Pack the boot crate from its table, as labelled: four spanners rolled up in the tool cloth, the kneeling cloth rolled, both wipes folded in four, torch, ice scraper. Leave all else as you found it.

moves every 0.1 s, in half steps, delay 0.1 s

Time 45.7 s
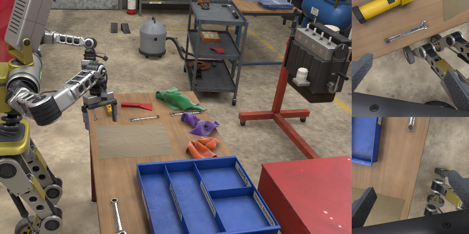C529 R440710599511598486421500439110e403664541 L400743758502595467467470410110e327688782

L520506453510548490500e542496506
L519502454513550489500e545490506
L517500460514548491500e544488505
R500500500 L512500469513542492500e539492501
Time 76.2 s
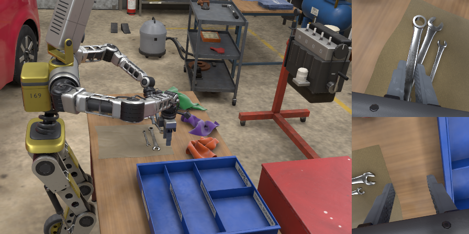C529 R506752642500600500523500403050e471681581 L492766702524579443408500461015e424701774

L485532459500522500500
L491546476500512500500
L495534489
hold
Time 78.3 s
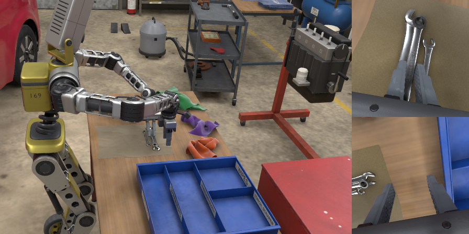C529 R506753642500600500523500403050e471681581 L489778692514579440403500477015e428709767

L500500500
hold
L500500500
hold
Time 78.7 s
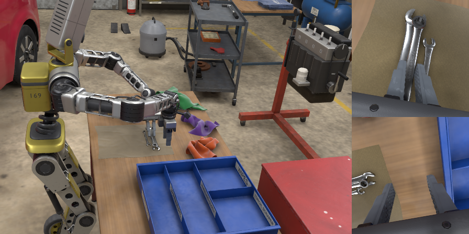C529 R506753642500600500523500403050e471681581 L489778692514579440403501477015e428709767

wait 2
L499500502499502502514
L499500502499502502511
L500498500
L500494500
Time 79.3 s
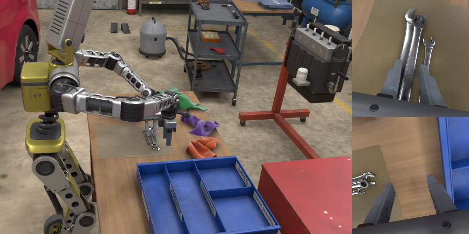C529 R506753642500600500523500403050e471681581 L488778692513579440402500478026e428710767

L498478506503494500500
L495462514506490502504
L496452519509488502500
L496456519509490504500
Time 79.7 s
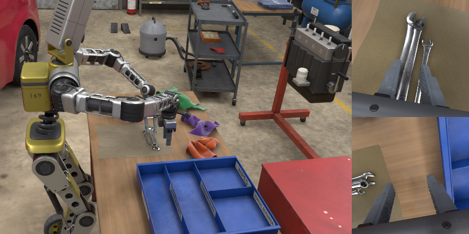C529 R506752642500600500523500403050e471681581 L488773694516581443404500473030e427706769

L496472512506494502500
hold
hold
hold
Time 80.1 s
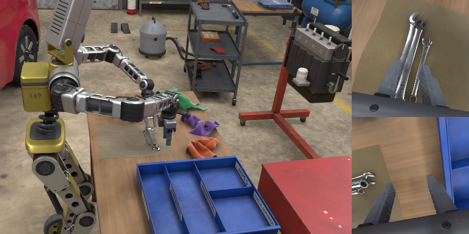C529 R506753642500600500523500403050e471681581 L487768696517583447405500469030e426701772

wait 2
L498498513504486505500
L494498528505474511504
L494498535506468512500e489472515
L492500534506468512497
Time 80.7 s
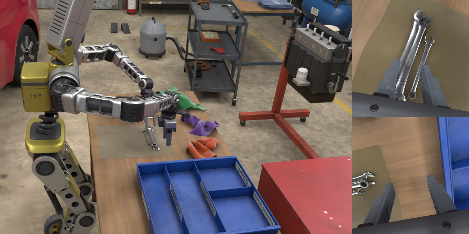C529 R506753642500600500523500403050e471681581 L487768699519584450408498461034e426699773

L495500534507470510500
L492500534507470510500
L494500535507468510500
L492500534508468513500
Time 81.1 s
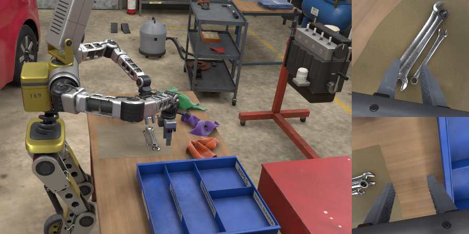C529 R506753642500600500523500403050e471681581 L486768706523588459420493441031e423695775

L494500532508470513500
L492500531506470512504
L492500534507468510500
L492502534507468510500
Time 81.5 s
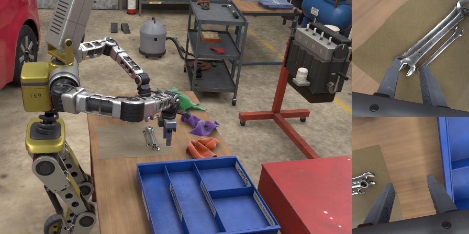C529 R506753642500600500523500403050e471681581 L484768713523592469436490423033e422692777

L494500532506470512497
L492500534506470512500e499486502
L492500534507468510500
L489500532507468510500
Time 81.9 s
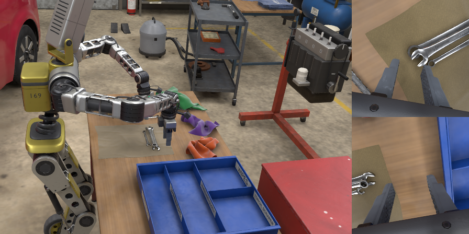C529 R506753642500600500523500403050e471682581 L483768721521595479457490410035e421690778

L489498532508470513500
L491500533508470513500
L491500533506468512500
L488500533507468510500
